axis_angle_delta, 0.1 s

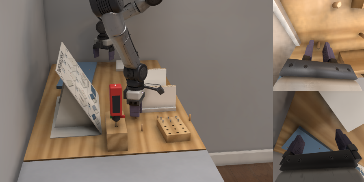R 447 -118 845, 0 0 -100, -99 -14 0, 94. L -149 305 811, 0 0 -100, -44 90 0, 30. Base. Camera -1131 1452 1477, 61 -71 -36, -76 -65 -1

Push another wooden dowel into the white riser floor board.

left position: 0.0 0.0 0.0; gripper: 0.0
base: 0.0 0.0 0.0
